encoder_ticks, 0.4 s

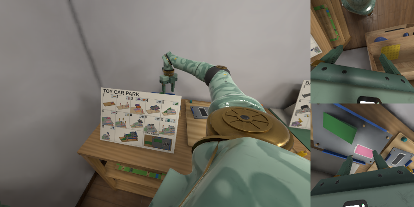R joints 86 78 -73 67 -134 119 -28, 434 -620 158, -9 2 -100, -40 -92 2, 60. L joints 124 40 -97 124 144 -105 115, 389 141 262, -1 -1 -100, -1 100 -1, 110. Torso joints 275. Base. Head -54 39. Camera 146 -66 542, 46 -63 -62, -81 -59 0
3026,2939,1214,2816,526,3402,1731,60,3463,2505,941,3454,3682,853,3360,110,275,0,0,2048,1435,2486

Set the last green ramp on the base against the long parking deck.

3024,2943,1216,2820,531,3398,1734,60,3464,2505,941,3456,3682,854,3361,110,275,-41,-26,1941,1435,2486
